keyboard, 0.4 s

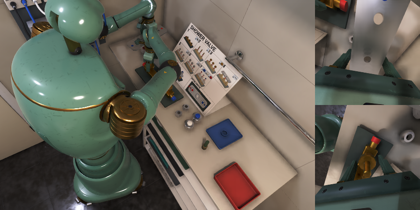R 7 891 857, 0 100 -1, 29 1 96, 61. L -14 854 1050, 0 100 0, -70 0 72, 84. Base. Camera 1762, 5 84 55, 100 -6 0

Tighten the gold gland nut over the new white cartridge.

R> q44 L> x10
